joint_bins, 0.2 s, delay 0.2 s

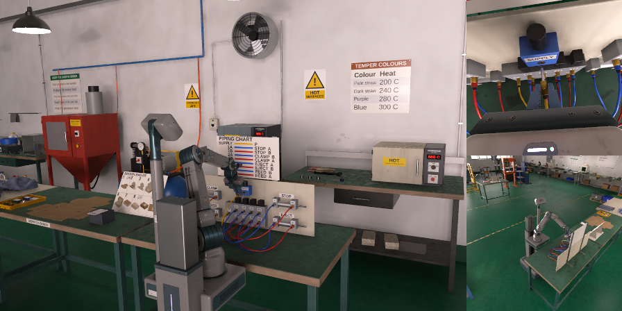R joints -64 26 -59 99 23 39 1, 619 154 1054, 50 -1 -86, -3 -100 -1, 14. Torso joints 455. Base. Camera -1289 -938 1625, 85 50 -16, 50 -86 -3

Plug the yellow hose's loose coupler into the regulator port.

126 130 126 127 127 127 131 1 128 128 128 128
